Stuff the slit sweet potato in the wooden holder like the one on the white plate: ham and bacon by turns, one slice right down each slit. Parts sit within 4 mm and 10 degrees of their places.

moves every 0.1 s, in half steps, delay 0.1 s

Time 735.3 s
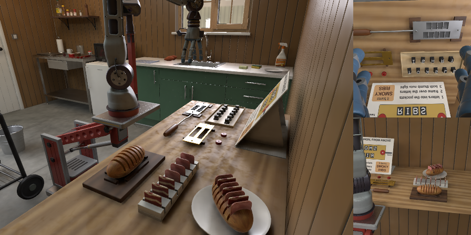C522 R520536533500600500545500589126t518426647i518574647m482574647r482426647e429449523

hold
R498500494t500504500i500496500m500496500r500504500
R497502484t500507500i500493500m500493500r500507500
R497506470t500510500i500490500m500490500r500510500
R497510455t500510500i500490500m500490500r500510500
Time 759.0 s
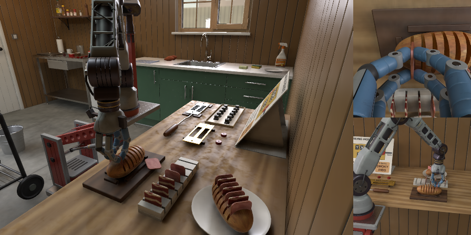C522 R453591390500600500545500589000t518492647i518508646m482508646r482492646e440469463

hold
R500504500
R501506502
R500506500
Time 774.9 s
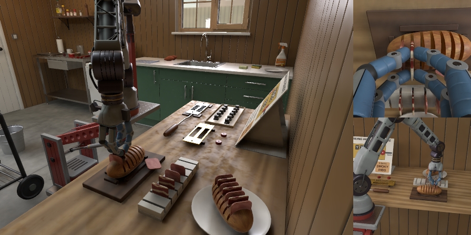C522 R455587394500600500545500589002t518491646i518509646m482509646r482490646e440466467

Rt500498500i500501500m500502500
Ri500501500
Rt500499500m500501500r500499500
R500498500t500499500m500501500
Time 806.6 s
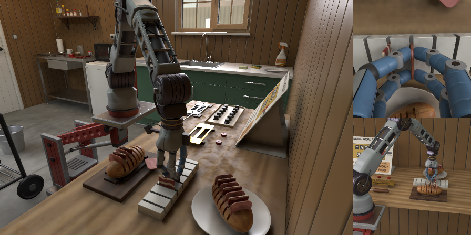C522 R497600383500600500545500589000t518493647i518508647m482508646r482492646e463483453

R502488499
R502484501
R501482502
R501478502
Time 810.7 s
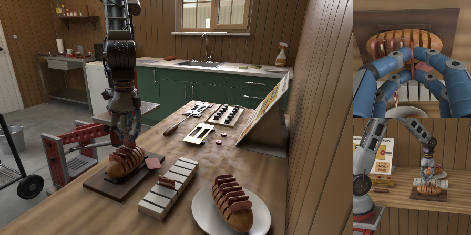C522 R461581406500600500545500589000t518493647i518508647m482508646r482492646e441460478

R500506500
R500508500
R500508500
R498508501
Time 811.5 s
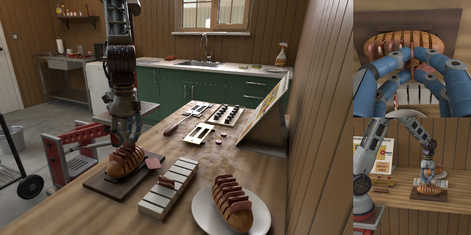C522 R461584406500600500545500589000t518493647i518508647m482508646r482492646e441461476

R500510500
R500510500
R500508500
hold
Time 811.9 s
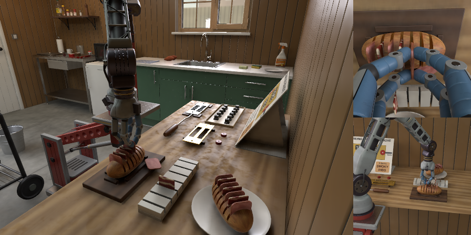C522 R461586406500600500545500589000t518493647i518508647m482508646r482492646e442462475

hold
R500500500
hold
Rt500505498i500492497m500494498r500507497
Rt500502499i500497499m500498499r500503499
Rt500499500i500501500m500501500r500499500
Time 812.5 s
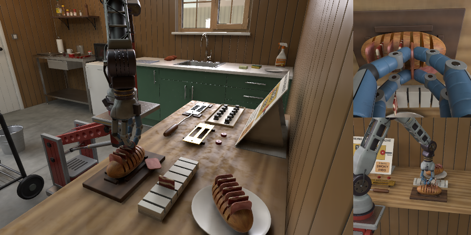C522 R461587406500600500545500589000t518493647i518509647m482508647r482492646e442462474

hold
Rt500499500i500501500r500499500
Ri500501500m500501500r500499500
Rt500497500i500503500m500503500r500497500
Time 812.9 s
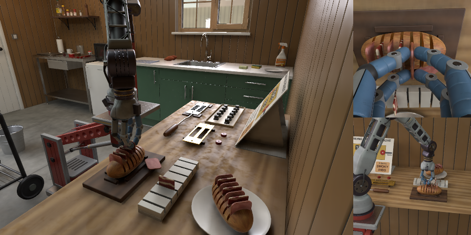C522 R461587406500600500545500589004t518491647i518510647m482510647r482490647e442462474

hold
Ri500502500m500502500r500498500
hold
hold
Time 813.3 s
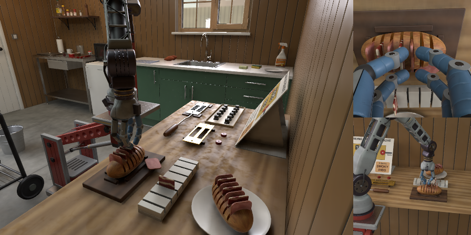C522 R461587406500600500545500589009t518488647i518513647m482512647r482488647e442462475

R500498500
R500496500
R500492500
R500488500
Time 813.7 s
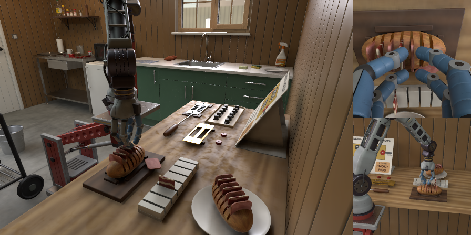C522 R461586406500600500545500589009t518488647i518513647m482512647r482488647e442462475

R501484502
R501486502
R501490502
hold
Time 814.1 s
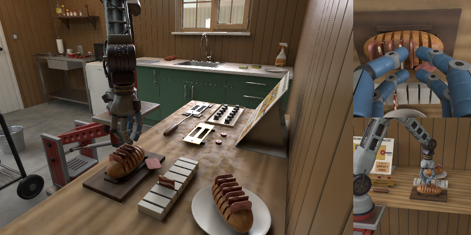C522 R461583406500600500545500589009t518488647i518513647m482512647r482488647e441461476

R500498500
hold
hold
R505500496
R510500493
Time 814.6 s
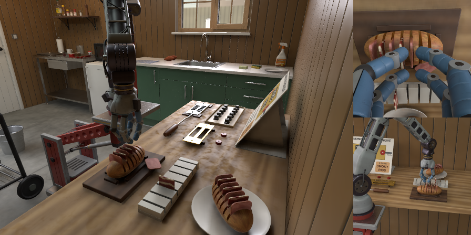C522 R461583406500600500545500589009t518488647i518513647m482512647r482488647e441461477

R518500484
R522500477
R530500468
R537498464
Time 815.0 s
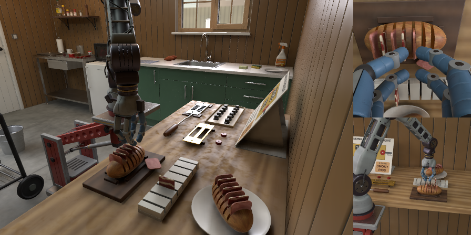C522 R465583403500600500545500589009t518488647i518513647m482512647r482488647e443462475

R546496457
R550496450
R553496447
R555498444
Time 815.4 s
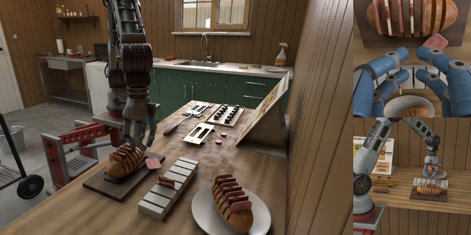C522 R474582393500600500545500589009t518488647i518513647m482512647r482488647e448466468

R556500444
R556504444
R556512448
R551522454
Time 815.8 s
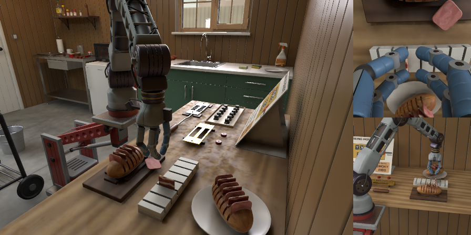C522 R486582382500600500545500589009t518488647i518513647m482512647r482488647e454474460

R536534467
R520542482
R508544493
R504538499
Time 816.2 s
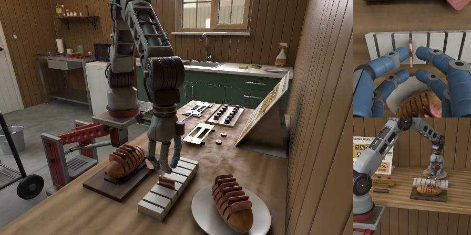C522 R493590376500600500545500589009t518488647i518513647m482512647r482488647e459482452

R502526499
R502516499
R499508498
hold
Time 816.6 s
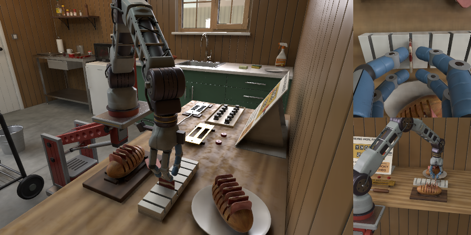C522 R493595376500600500545500589009t518488647i518513647m482512647r482488647e460484450

R500500500
hold
R500500500
R498502501
R498504499
R499508498
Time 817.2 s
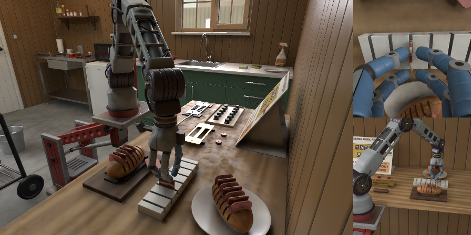C522 R493595376500600500545500589009t518488647i518513647m482512647r482488647e460485450

R501510496
R501512498
R499512498
R499512498
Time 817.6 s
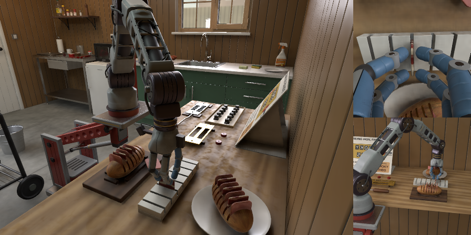C522 R493597375500600500545500589009t518488647i518513647m482512647r482488647e461486449

R499510498
R500508500
R500506500
hold
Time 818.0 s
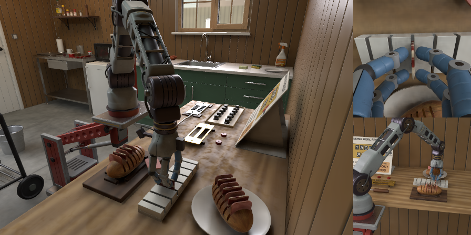C522 R493599375500600500545500589009t518488647i518513647m482512647r482488647e461487449

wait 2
Rt500505500i500495500m500496500r500504500
R500502500t500506500i500494500m500495500r500505500
Rt500506500i500494500m500495500r500505500
Rt500501500i500498500r500506500
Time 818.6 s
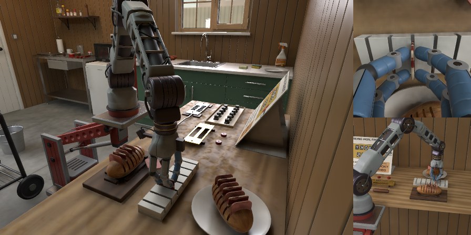C522 R493599375500600500545500589003t518491647i518510647m482510647r482490647e461487448

Rt500504498i500494497m500496498r500504498
Rt500507497i500489495m500491496r500508496
Rt500509496i500488494m500489495r500510495
hold
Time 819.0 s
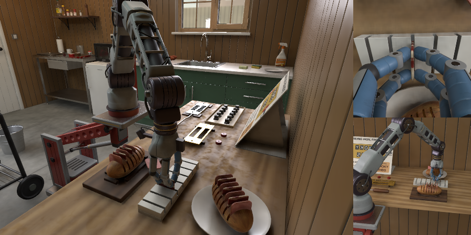C522 R493600375500600500545500589000t518493647i518509647m482509647r482492647e461487448

Rr500509496
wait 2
R500498500
R502496501
R501490502
R501486502
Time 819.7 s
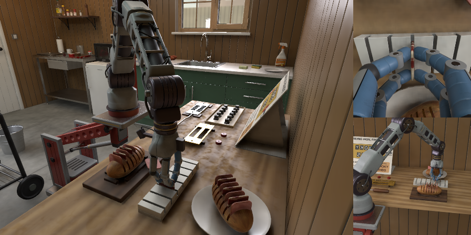C522 R493599375500600500545500589000t518493647i518509647m482508647r482492647e461487448

R500480500
R500476500
R501470502
R501466502
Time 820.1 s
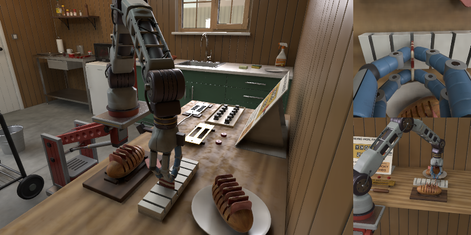C522 R493595375500600500545500589000t518493647i518509647m482508647r482492647e460485450

R502460501
R500456500
R499452502
R495452506
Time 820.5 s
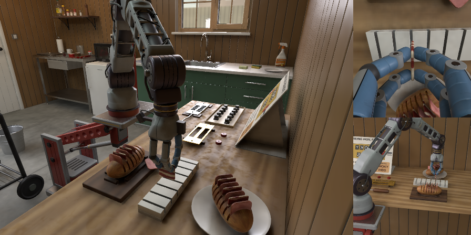C522 R493586375500600500545500589000t518493647i518509647m482508647r482492647e459482453

R488456516
R480460525
R472470531
R468482534
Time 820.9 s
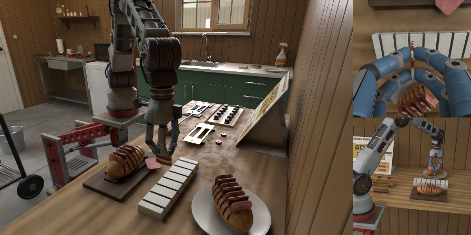C522 R490577379500600500545500589000t518493647i518509647m482508647r482492647e457477457

R465490537
R466494539
R468498539
R470502540
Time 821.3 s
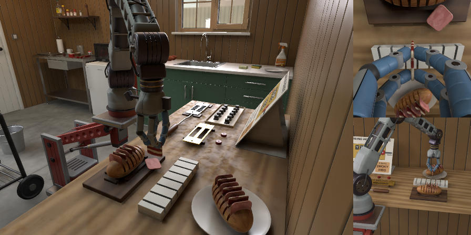C522 R483575387500600500545500589000t518493647i518509647m482508647r482492647e452470464

R468502539
R467500537
R467500537
R470500538
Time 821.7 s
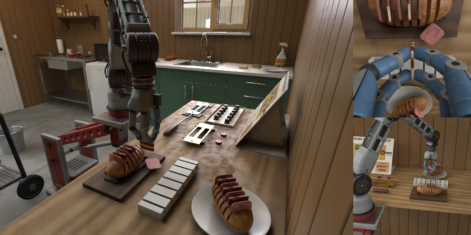C522 R476576395500600500545500589000t518493647i518509647m482508647r482492647e448465470

R468500539
R468498541
R466498539
R466498535
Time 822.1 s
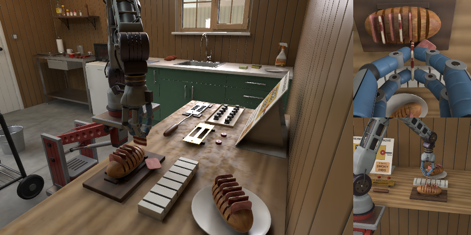C522 R470576403500600500545500589000t518493647i518509647m482508647r482492647e445461477

R471502529
R476506526
R484514517
R488518510
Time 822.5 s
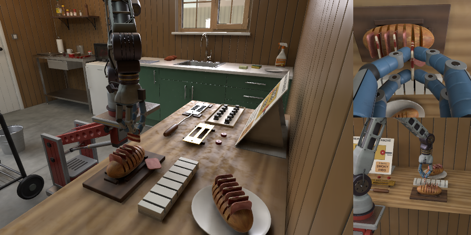C522 R464576409500600500545500589000t518493647i518509647m482508647r482492647e441458482

R495520504
R496516501
R500512500
R500508500
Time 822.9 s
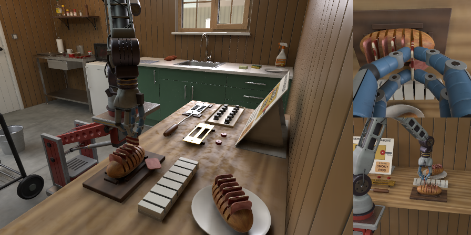C522 R463580409500600500545500589000t518493647i518509647m482508647r482492647e441459481

hold
hold
Ri500490496
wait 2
R500502500
R500504500
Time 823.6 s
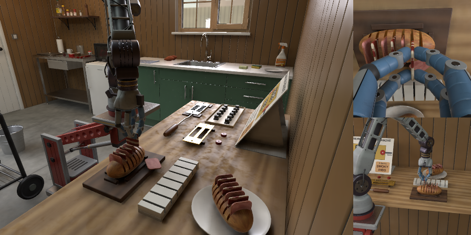C522 R463581409500600500545500589000t518493647i518509647m482508647r482492647e442459480

R500506500
R498506501
R498508501
R500508500
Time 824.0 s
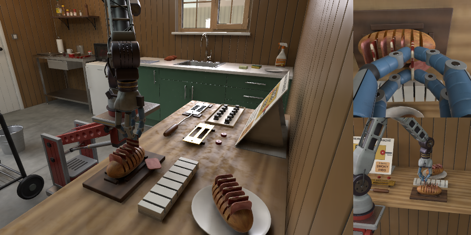C522 R463582409500600500545500589000t518493647i518509647m482508647r482492647e442459480

R500510500
R501510502
R501510502
R500510500
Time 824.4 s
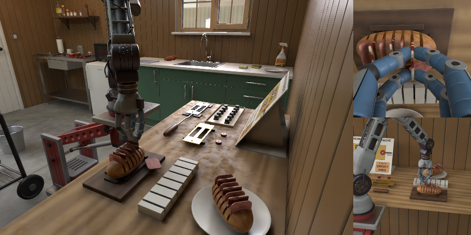C522 R463584410500600500545500589000t518493647i518509647m482508647r482492647e442460479

R500510500
R500510500
R500510500
R500510500
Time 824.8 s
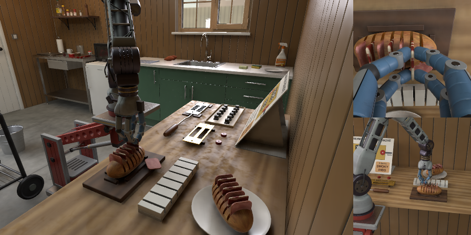C522 R463586410500600500545500589000t518493647i518509647m482508647r482492647e442460477

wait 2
R500500500
hold
Rt500506497i500492497m500492497r500507497
Rt500502499i500497499m500497499r500502499
Rt500499500i500501500m500501500r500499500
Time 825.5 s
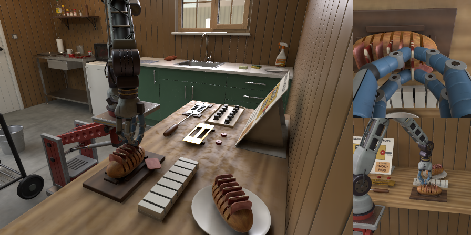C522 R463587410500600500545500589000t518493647i518509647m482508647r482492647e443461477

hold
Rt500499500i500501500m500501500r500499500
Rt500499500m500501500
Rt500497500i500503500m500503500r500497500
Rt500497500m500504500r500497500
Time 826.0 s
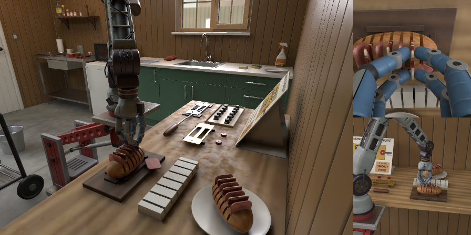C522 R463587410500600500545500589004t518491647i518511647m482510647r482490647e443461477

Rt500497500m500502500
Ri500500499
Rt500499499
R502498499
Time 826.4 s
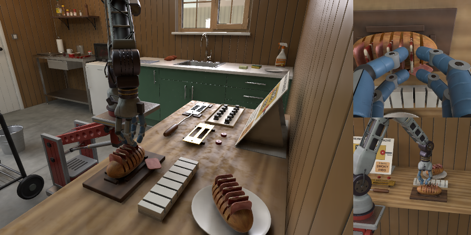C522 R463587410500600500545500589009t518488647i518513647m482513647r482487647e443461477

R502496499
R500492500
R500488500
R500486500
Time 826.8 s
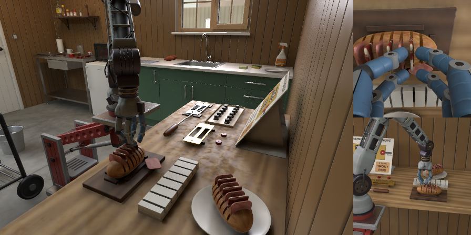C522 R463586410500600500545500589009t518487646i518512646m482513647r482487647e443461477

R500488500
R500490500
R499492498
hold
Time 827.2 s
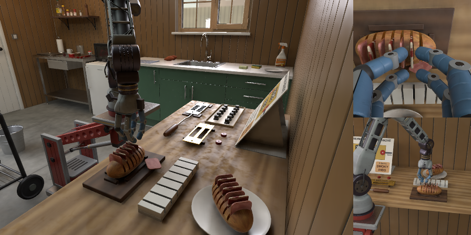C522 R463584410500600500545500589009t518487646i518512646m482513647r482487647e442460479

hold
hold
R504500501502494501500t500497500i500504500m500503499r500496499
R508500500503488503500t500493500i500508500m500507499r500493499
R513502496506482505500t500490500i500510500m500510500r500490500
